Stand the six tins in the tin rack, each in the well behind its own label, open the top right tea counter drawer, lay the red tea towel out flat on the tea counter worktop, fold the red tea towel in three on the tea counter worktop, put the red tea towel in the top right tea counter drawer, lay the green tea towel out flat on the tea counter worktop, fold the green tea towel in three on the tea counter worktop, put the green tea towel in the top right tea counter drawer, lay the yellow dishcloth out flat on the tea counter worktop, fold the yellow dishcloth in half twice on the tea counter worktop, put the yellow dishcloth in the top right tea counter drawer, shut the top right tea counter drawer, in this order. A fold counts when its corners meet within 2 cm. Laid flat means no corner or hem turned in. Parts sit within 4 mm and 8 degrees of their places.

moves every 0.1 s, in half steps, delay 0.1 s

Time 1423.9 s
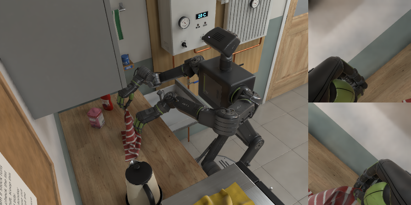C539 R437716510475595482423469444000t517546621i520559625m504556623r488553622l472555609e478726590 L460711463460591487587542528000t515450620i523447626m504450624r487449622l472448609e554669420

hold
hold
hold
hold
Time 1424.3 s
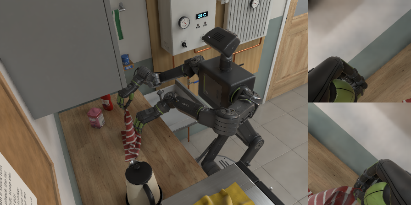C539 R437716510475595482423469444000t517546621i520559625m504556623r488553622l472555609e478726590 L460711463460591487587542528000t515450620i523447626m504450624r487449622l472448609e554669420

hold
hold
R500478500498500503500 L506490501510498504500e507498497
R498460499496500507500 L508484503519494507500t502491496i498511495m500501499r500498500l500498500e510502492
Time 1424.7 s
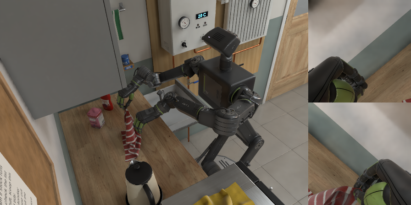C539 R437715510474595482423469444000t517546621i520559625m504556623r488553622l472555609e478726590 L460711463460591489586542529000t515450620i523447626m504450624r487449622l472448609e555669419

R500450500495500508500 L511482502524492508500t501503501i498503498m500497501r500495500l500495500e512506489
R500452500495500508500 L511482502524492508500t500514503i498496499m500492501r500492500l499493500
R500452500496500507500 L508484503524494508500t500515504i499496500l500493500
R498452499496502507500 L508482503524494508500t500514503i500495500m500493501r500495500l500494500
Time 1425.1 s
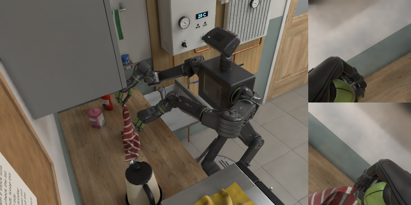C539 R436705510469593478425462446000t517546621i520559625m504556623r488553622l472555609e476722588 L462707464455589503582540541002t515461623i521443625m504443624r487442622l472441609e557670417

R497452501493502507500 L508482503524492508500t500506501i500496500r500497500
R497454501493500507500 L510482504522492509500t500504500i499496500m500496500r500497500l500497500
R500452500496500507500 L510484504522494509500m500498500
R500452500496500507500 L510484504524494508500t500503500i500497500m500497500r500497500l500497500
